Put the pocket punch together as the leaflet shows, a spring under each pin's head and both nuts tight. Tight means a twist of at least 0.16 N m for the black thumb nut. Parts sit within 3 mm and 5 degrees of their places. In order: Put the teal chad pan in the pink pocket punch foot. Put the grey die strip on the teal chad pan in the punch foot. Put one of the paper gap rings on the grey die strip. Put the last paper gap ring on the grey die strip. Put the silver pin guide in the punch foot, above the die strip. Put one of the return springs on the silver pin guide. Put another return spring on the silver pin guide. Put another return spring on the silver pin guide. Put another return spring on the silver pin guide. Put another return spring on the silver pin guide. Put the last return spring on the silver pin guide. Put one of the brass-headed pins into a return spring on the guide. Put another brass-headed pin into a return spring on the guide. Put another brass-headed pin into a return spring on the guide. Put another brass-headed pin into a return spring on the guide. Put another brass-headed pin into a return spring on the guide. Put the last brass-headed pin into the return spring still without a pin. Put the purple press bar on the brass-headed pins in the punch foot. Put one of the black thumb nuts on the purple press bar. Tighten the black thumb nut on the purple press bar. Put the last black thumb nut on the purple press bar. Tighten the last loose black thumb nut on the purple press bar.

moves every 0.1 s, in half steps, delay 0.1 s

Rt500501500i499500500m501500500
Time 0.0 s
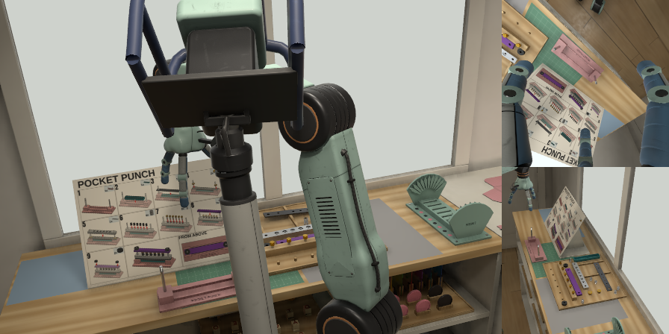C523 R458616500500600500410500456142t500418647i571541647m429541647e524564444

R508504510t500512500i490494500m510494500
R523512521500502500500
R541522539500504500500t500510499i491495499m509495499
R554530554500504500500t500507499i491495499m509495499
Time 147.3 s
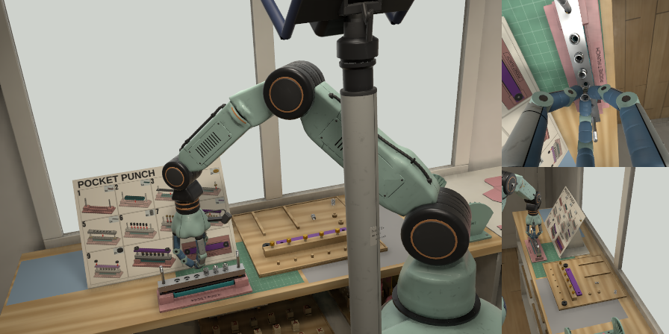C523 R453675510501600500455500410009t500487647i511507646m489506646e518562482

hold
hold
hold
R501502503m508496496
R500506506499498497500
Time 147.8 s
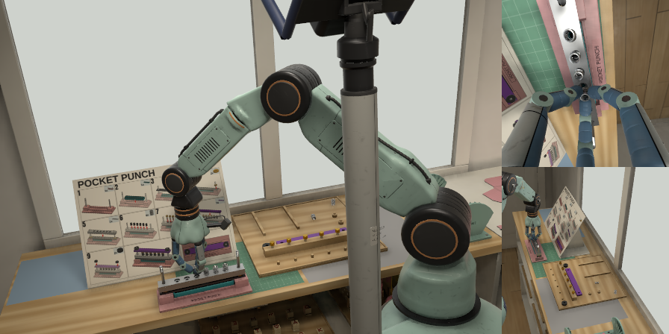C523 R452678509500600500456500410009t500487647i511507646m489506646e517563482

R500508506
R498508504
R500508500
R500508500
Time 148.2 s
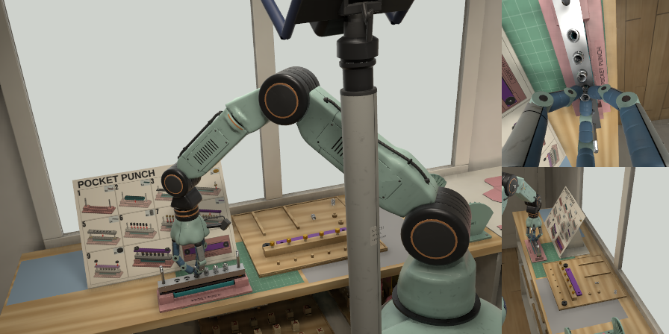C523 R452679510501600500456500410009t500487647i511507646m490507646e516564483

R500506500
R500506500
R502506501
hold
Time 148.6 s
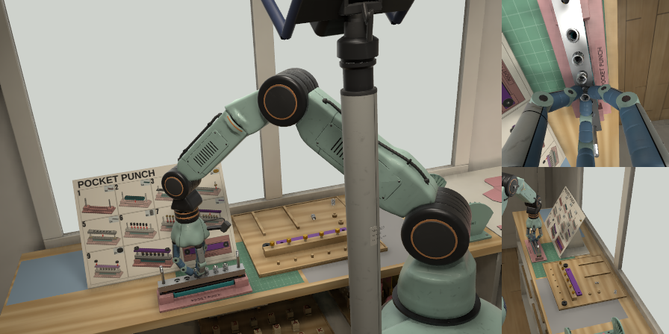C523 R452681510501600500456500410009t500487647i511507646m490507646e515565484

hold
hold
Rt500503498i496498498m504497498
Rt500499500i499500500m501500500
Rt500498500i502501500m498501500
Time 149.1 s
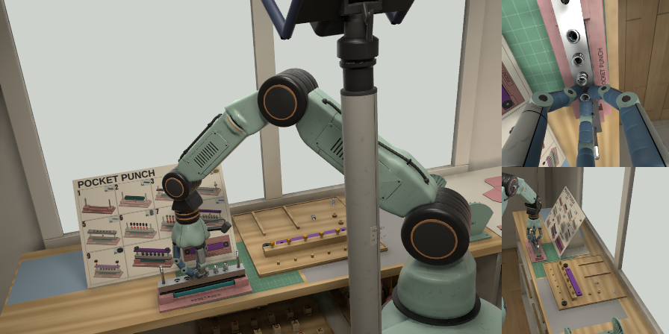C523 R452681510501600500456500410009t500487647i511507646m490507646e515565484

Rt500496500i504502500m496502500
hold
Ri502501500
hold
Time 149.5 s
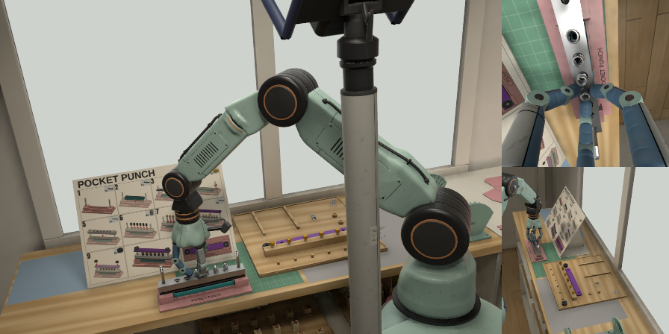C523 R452681510501600500456500410018t500483647i514509646m486509647e515565484

Ri501500500m499500500
hold
R499498497
R500486500
R501464503
R515452517500502500500
R539452542
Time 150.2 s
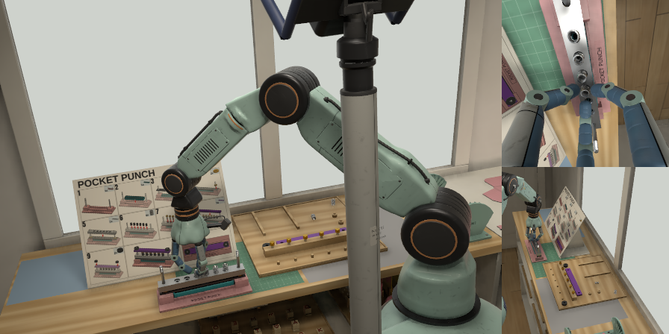C523 R452677510501600500456500410019t500483647i515509646m485509647e516563483

R559470563
R572490573
R577504577
R577508581503502499500
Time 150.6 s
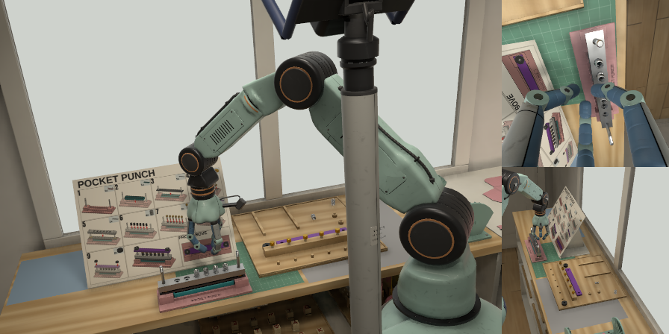C523 R464671522501600499456500410019t500483647i515509646m485509647e525557487

R576508579
R571506574
R570504576500502500500
R571504581
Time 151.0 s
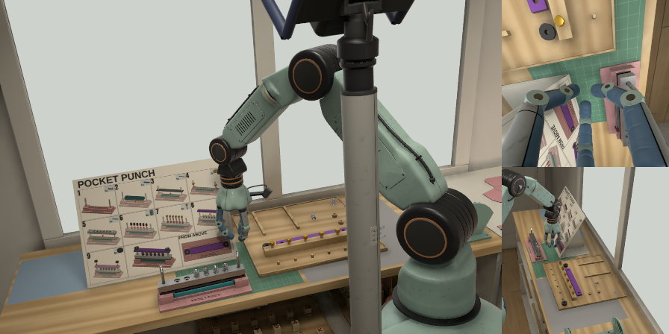C523 R481672539501600500455500411019t500483647i515509646m485509647e533556495

R572506583
R573508580
R575510576
R575510576501502498500
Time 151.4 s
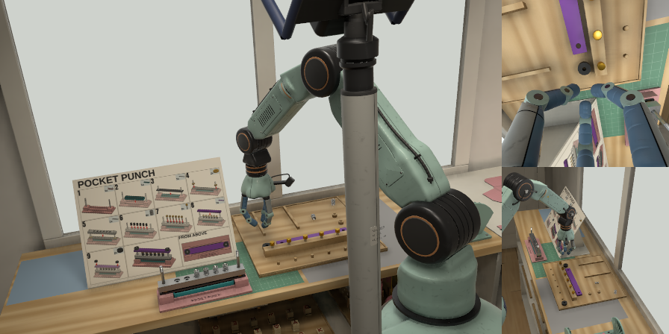C523 R497673557500600500454500411019t500483647i515509646m485509647e540558504

R572510577
R571508579
R570508578502502501500
R570508576
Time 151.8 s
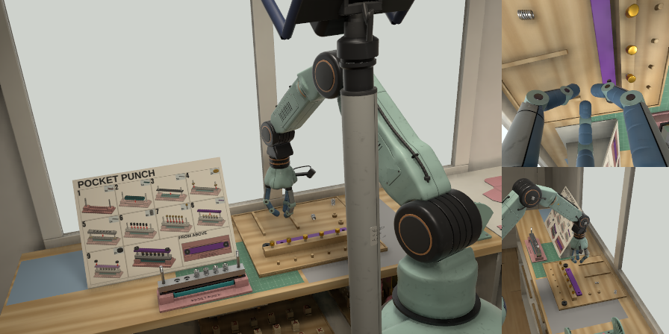C523 R514675574501600499453500411019t500483647i515509646m485509647e547562513

R574510578
R573510580
R573510580
R574510578
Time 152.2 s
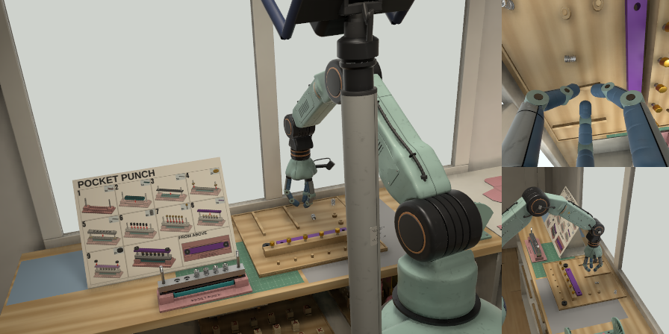C523 R530677591500600499453500412019t500483647i515509646m485509647e555569522

R576510579503502499500
R569510574
R563512569
R554518559500502500500
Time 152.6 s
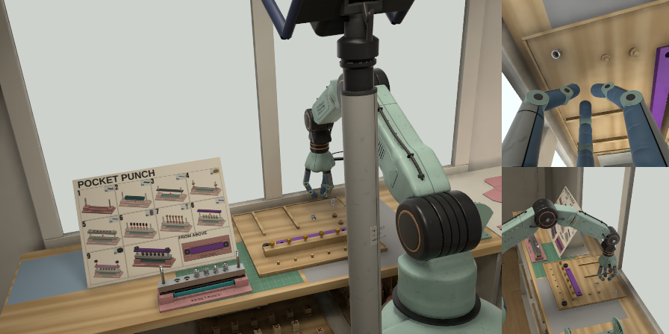C523 R546680608501600500452500412019t500482647i515509646m485509647e562579531

R537524541
R522528526
R512522513
R505510504
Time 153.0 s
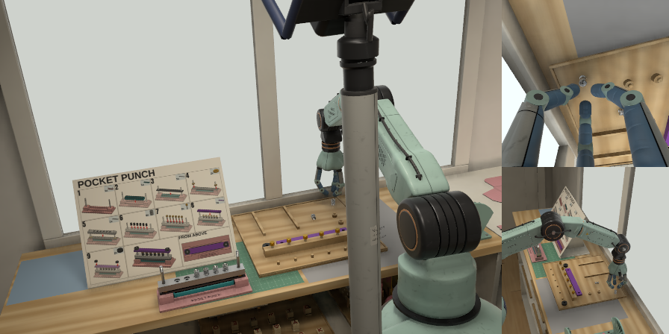C523 R555685618500600499451500413019t500482647i515509646m485509647e567591538

hold
hold
R498504499
R501516498502500501500
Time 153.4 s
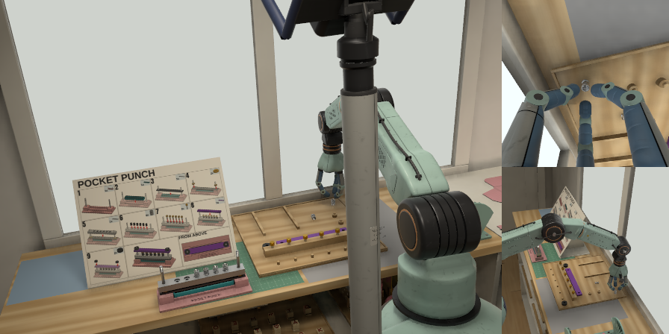C523 R556686618500600500451500413019t500482647i515509646m485509647e567592538

R503530499
R502528501
R500520500
R500508500
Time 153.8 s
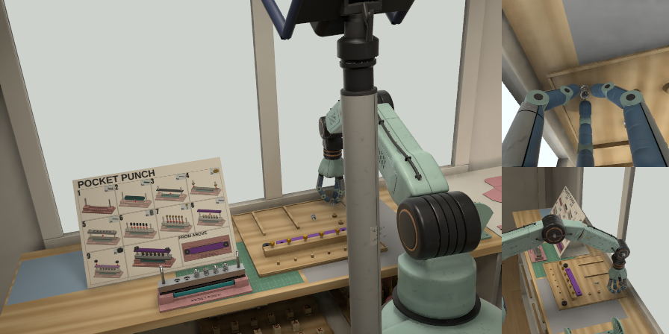C523 R556691618500600500451500413019t500482647i515509646m485509647e567594539

hold
hold
Rt500505500i496498500m504498500
hold
Rt500505500i496498500m504497500
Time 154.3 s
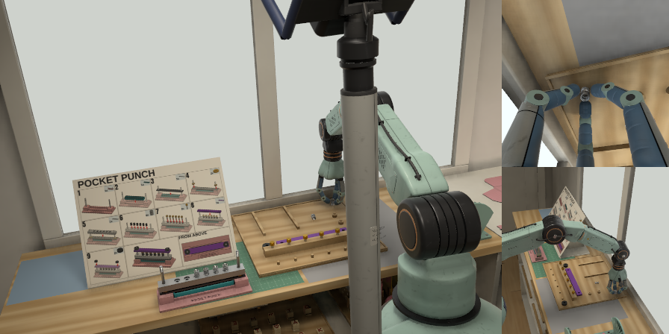C523 R556692618500600501451501413017t500484647i514508646m486508647e567594539

Rt500505500i496498500m504497500
Rt500502499i498499499m502498499
Rt500505497i494496496m507496496
Rt500507495i491495494m509495494
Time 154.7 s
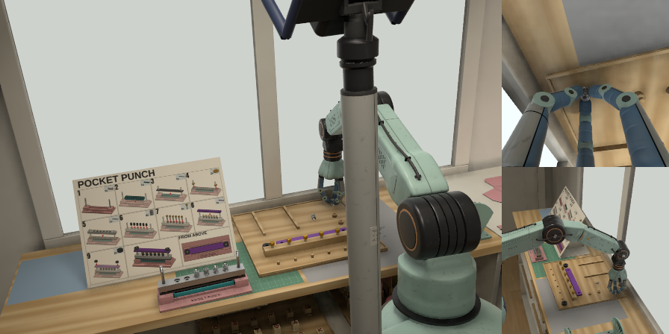C523 R556692618500600501451501413010t500487647i512507647m488507647e567594539

Rt500507496i492495495
Rm507496496
hold
hold
R497480497
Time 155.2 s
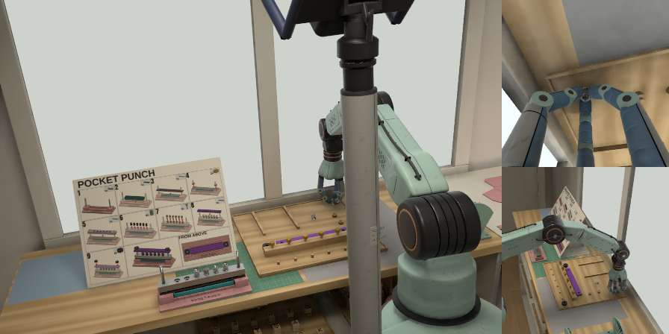C523 R556692618500600501451501413009t500488646i511507646m489506646e567594539

R489460489
R468458467
R447468446
R435476432
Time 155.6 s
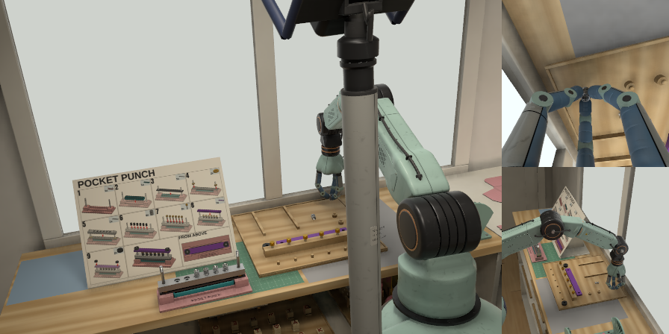C523 R553686615500600501451501413009t500488646i511507646m489506646e566587536

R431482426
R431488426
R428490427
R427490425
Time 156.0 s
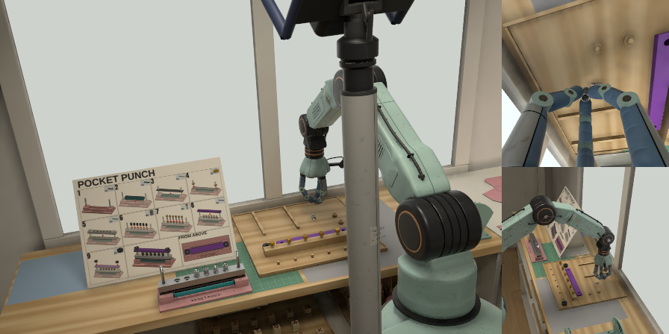C523 R538681599500600501451501413009t500488646i511507646m489506646e558574527

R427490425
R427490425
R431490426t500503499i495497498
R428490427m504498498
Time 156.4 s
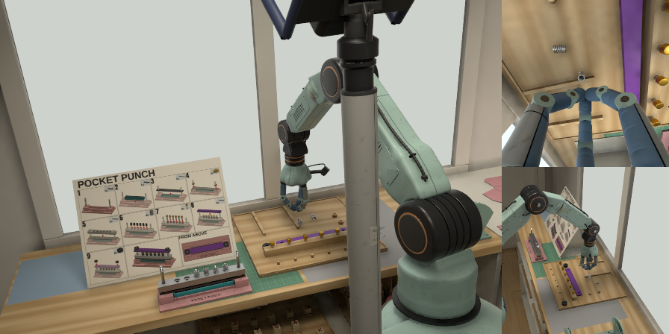C523 R521679583500600501451501413000t500492644i507504644m493504644e550566518

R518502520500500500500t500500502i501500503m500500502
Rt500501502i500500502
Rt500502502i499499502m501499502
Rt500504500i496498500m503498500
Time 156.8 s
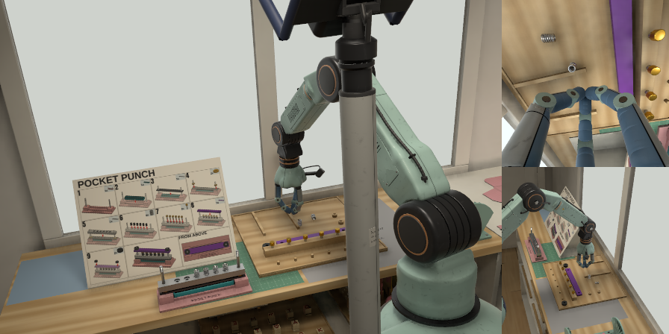C523 R520679581500600501451501413001t500491646i508504646m492504646e549565517

R499500497t500503500i497499500
R502494501t500502499i498499499m502499499
R506478507t500498499i502501499m499501499
R510476513t500493499i506503499m494503499
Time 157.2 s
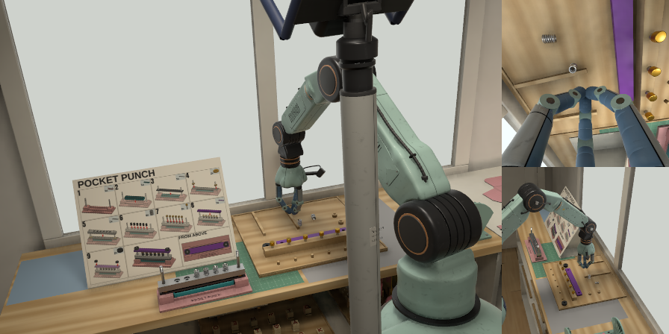C523 R520679581500600501451501413000t500493648i507504648m493504647e550565517

R517512516t500490499i508504499m492504499
R520544519498498499500m493504500
R517546518
R513534512
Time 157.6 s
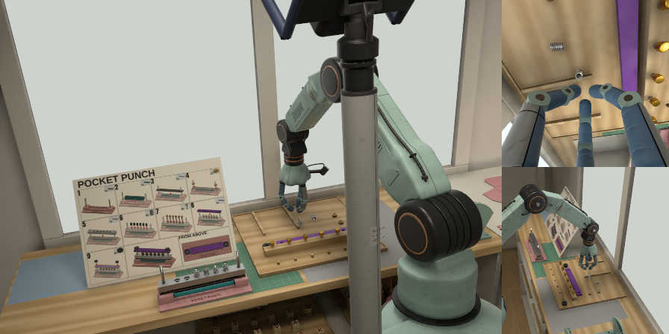C523 R523680584501600501452501412016t500483646i514508646m486508646e551567519

R507518505
hold
hold
hold
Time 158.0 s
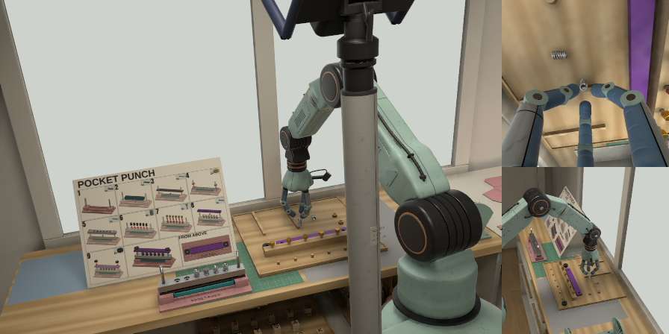C523 R525685586501600501452501412019t500482646i515509646m484509646e551570522

R502512501
R503530503497500501500
R502534505
R501524503
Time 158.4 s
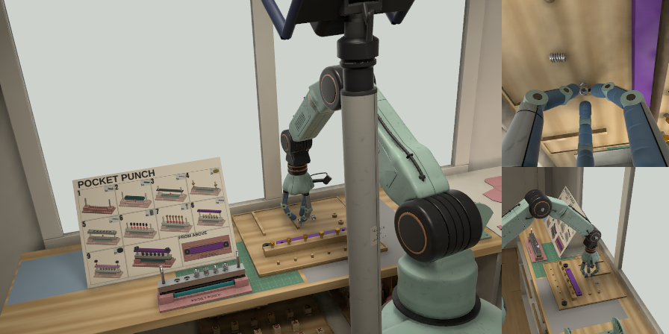C523 R525689586500600499452499412019t500482646i515509646m484509646e551572523

R500510500
hold
R500502500
hold
Rt500502500i499499500m501499500
Rt500505500i496498500m503498500
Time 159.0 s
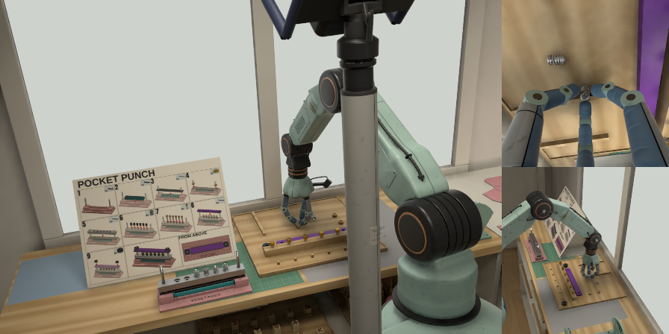C523 R525691587500600500452500412019t500482646i515509646m485509646e551574524

hold
Rt500505500i496498500m504498500
Rt500505500i496498500
Rt500501500i499500500m500501500
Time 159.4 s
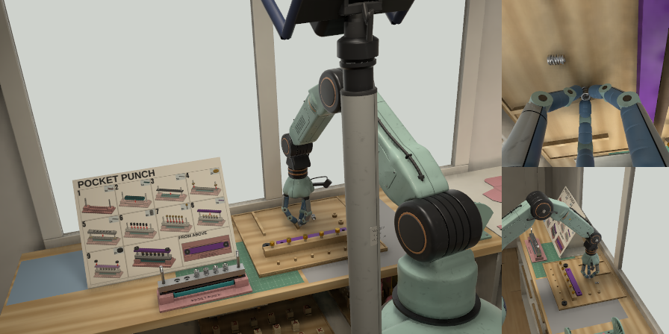C523 R525691587500600500452500412011t500487647i512507647m487507646e551574524

Rt500503498i496497497m504498498
Rt500506496i492495494m508495495
Rm508495496
Ri493496496
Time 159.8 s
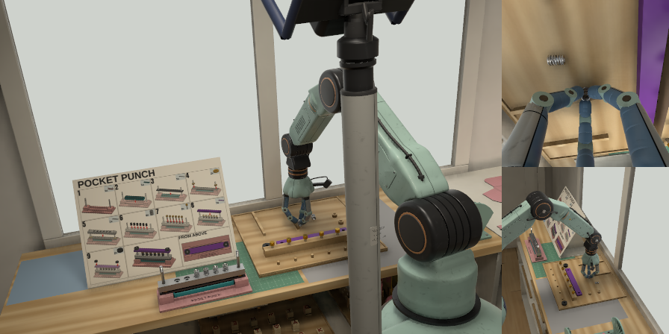C523 R525691587500600499452500412009t500489646i511506646m488507646e551574524

Ri493496497m507496497
hold
hold
R497480497
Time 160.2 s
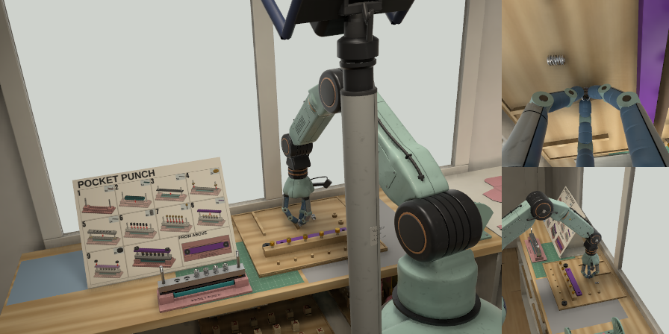C523 R525691587500600499452500412009t500489646i511506646m488507646e551574524

R489460489
R468456467
R445462445
R433472432500502500500
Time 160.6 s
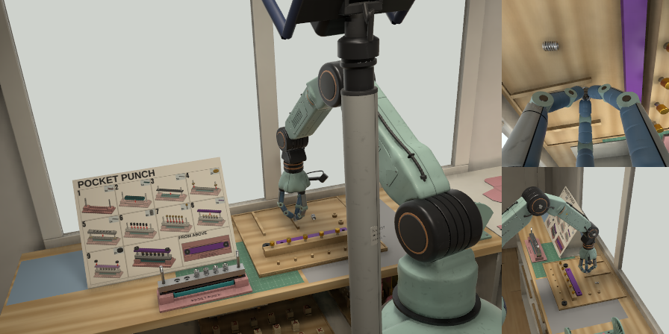C523 R520684582500600500452500412009t500489646i511506646m488507646e550569520

R427480425
R429488426
R429490426
R428488427
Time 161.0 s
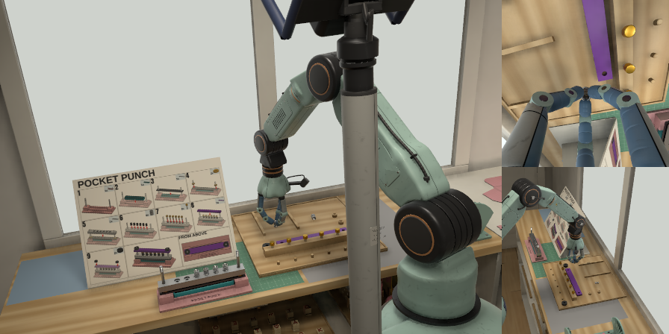C523 R504680566500600500451500413009t500489646i511506646m488507646e543562511

R426490427
R426490427
R424488426
R426486427
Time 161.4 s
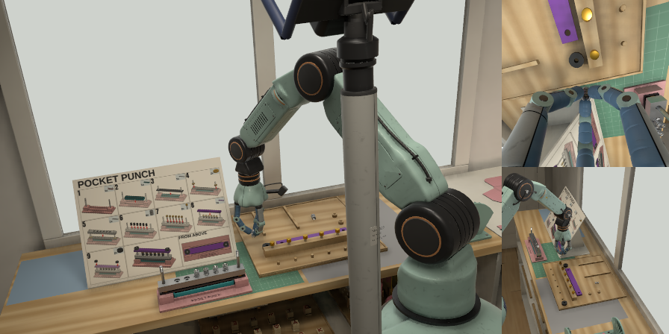C523 R488677549500600500451500413009t500489646i511506646m488507646e536559502

R428484427
R427484429
R427486429
R427488425
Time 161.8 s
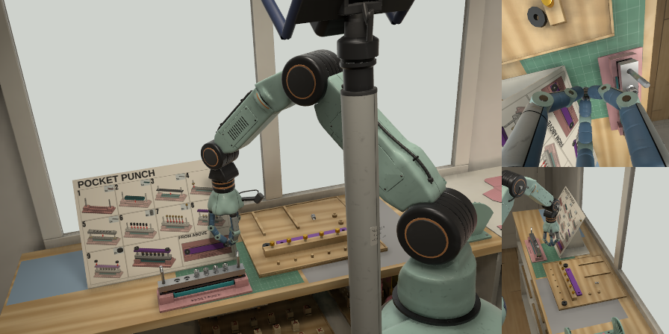C523 R471674533500600500451500413009t500489646i511506646m488507646e529559494

R427488425
R430490428
R431494431499502502500t500504498i492496496m508497496
R441508444
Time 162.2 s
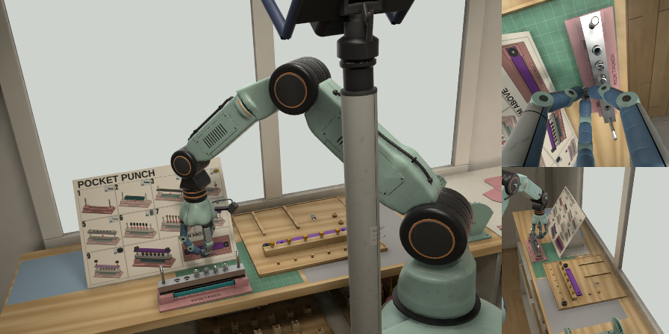C523 R455671517500600500451500413009t500489646i511506646m488507646e521560486

R453520457
R472528473
R488530487
R495518496
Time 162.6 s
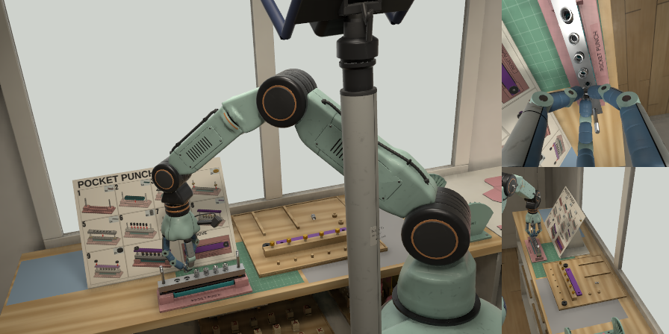C523 R446676509500600500450500413009t500489646i511506646m489507646e515565482

R499506497
hold
hold
Rt500505498m506496497
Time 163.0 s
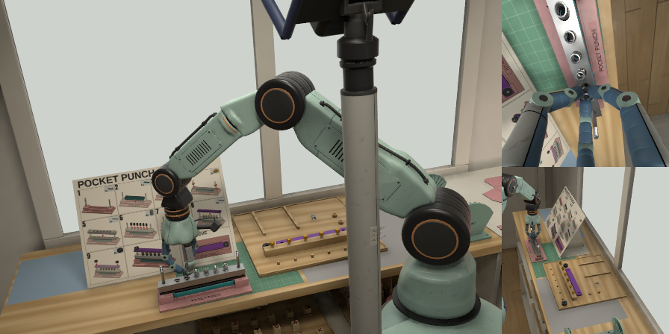C523 R446678508500600500450500413009t500489646i511506646m489507646e513566482

R501500503
R502504501499500497500
R502506501
R500508500
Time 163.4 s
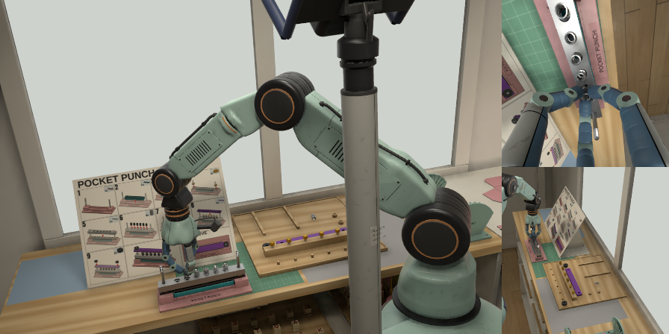C523 R446678509501600499450500413009t500489646i511506646m488507646e513567483

R500508500
R500506500
R502506501
R502506501
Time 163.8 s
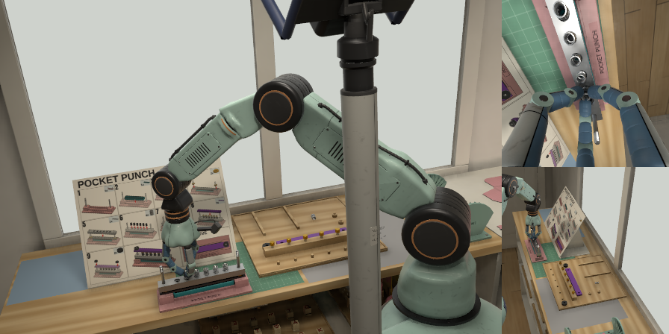C523 R446679509501600499450500413009t500489646i511506646m488507646e513567483

R500506500
hold
hold
hold
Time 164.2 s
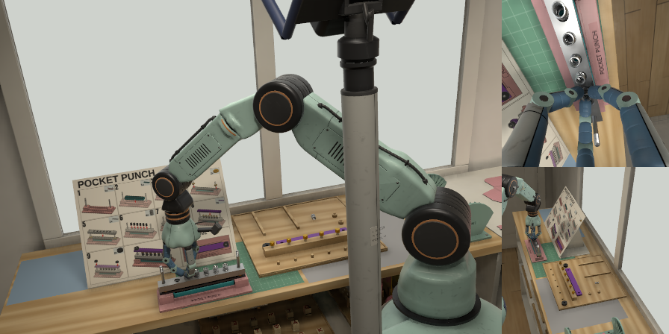C523 R446680509501600499450500413009t500489646i511506646m488507646e512568483

hold
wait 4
R500500500
R500494500
R500492500
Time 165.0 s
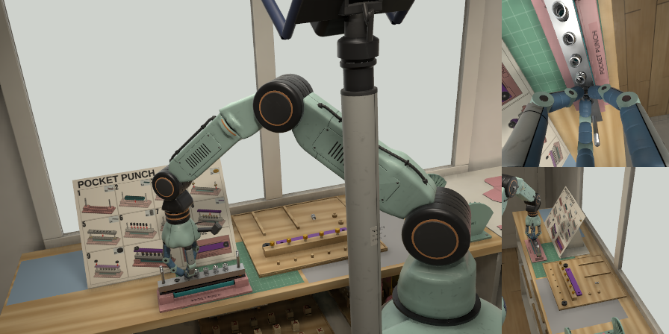C523 R446680509501600499450500413009t500489646i511506646m488507646e513568483

R500494500
R503498499
R503504499
R500508500
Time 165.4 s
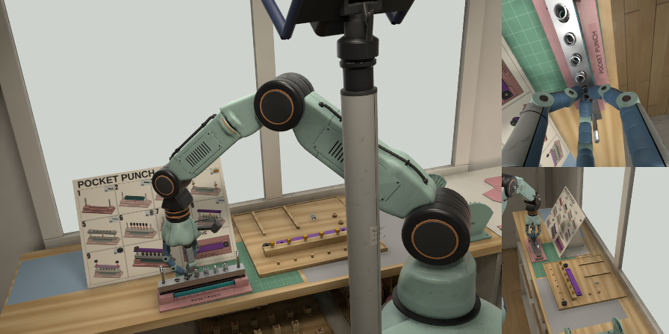C523 R447679508501600499450500413009t500489646i511506646m488507646e513567483

R500508500
R500506500
hold
hold
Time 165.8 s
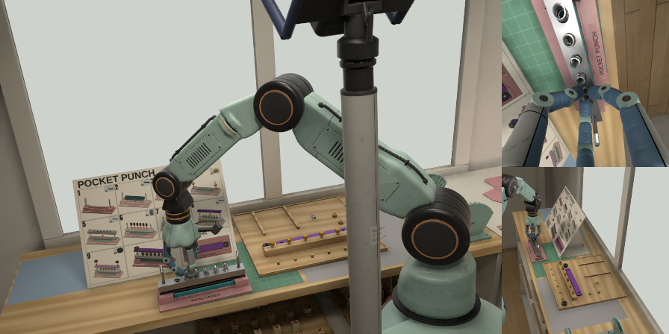C523 R447680508501600499450500413009t500489646i511506646m488507646e513567483

hold
R500504500
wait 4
R500498500
R500492500
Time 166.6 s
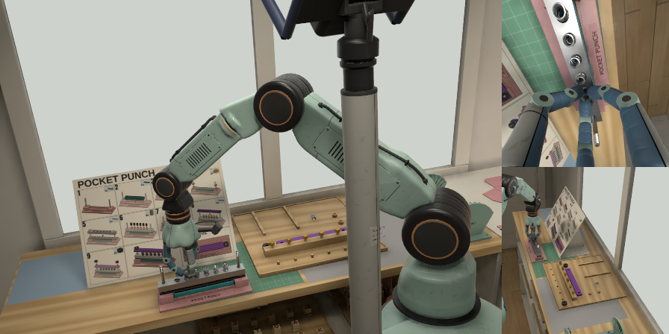C523 R447680508501600499450500413009t500489646i511506646m488507646e513567483

R498492499
hold
R498502499
R500506500
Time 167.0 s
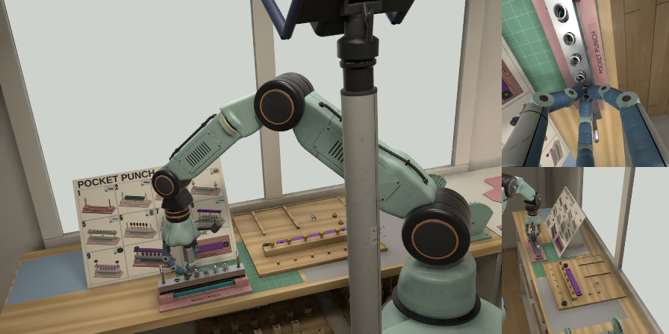C523 R446679508501600499450500413009t500489646i511506646m488507646e513567483

R500508500
R500508500
R500506500
hold
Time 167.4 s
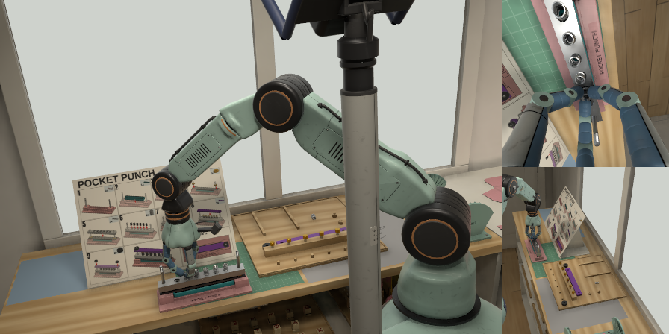C523 R446680508501600499450500413009t500489646i511506646m488506646e513568483

hold
hold
hold
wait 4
R500498500
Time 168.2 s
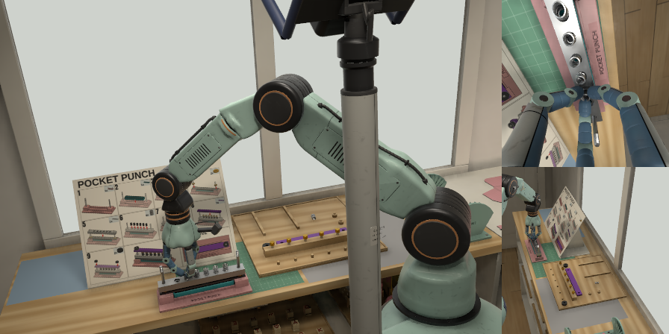C523 R446680508501600499450500413009t500489646i510506646m488506646e513568483

R500492500
R500492500
R501496503
R501502503
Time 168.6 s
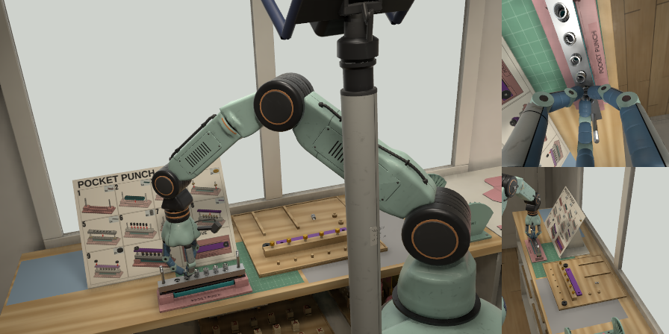C523 R446679508501600499450500413009t500489646i511506646m488506646e513567483

R500506500
R500508500
R500508500
hold
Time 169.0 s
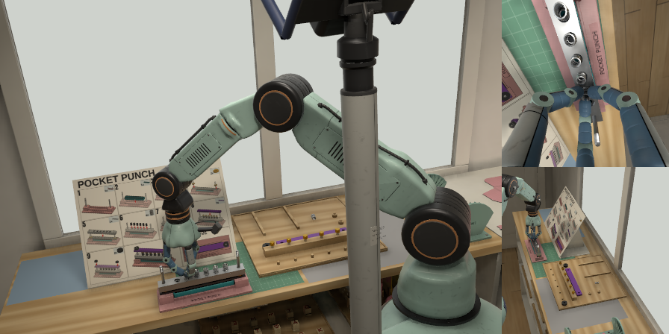C523 R447680509501600499450500413009t500489646i511506646m488506646e513568483

hold
Ri494496497
Rt500502499i497498499m503499499
Rt500499500i500501500m499500500
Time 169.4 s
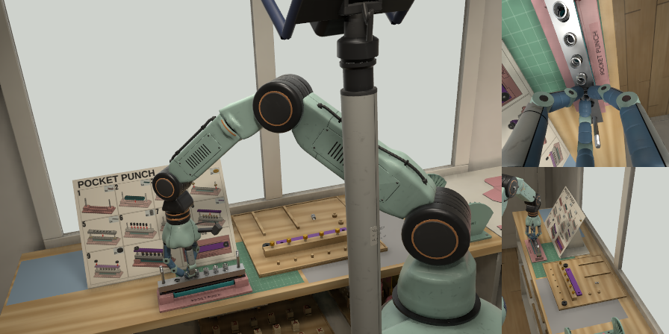C523 R447680509501600499450500413009t500489646i511506646m488506646e512568483

Rt500497500i502501500m498501500
Rt500496500i504502500m496502500
Rt500490500i508505500m492505500
Ri507504500m494504500
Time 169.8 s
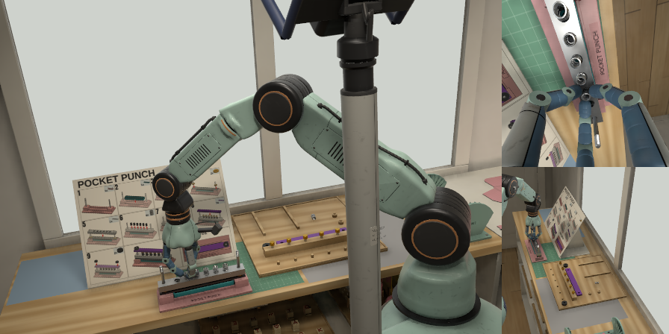C523 R447680509501600499450500413016t500485646i514508646m485508646e512568483

hold
hold
hold
R500498500
R504484502500504500500
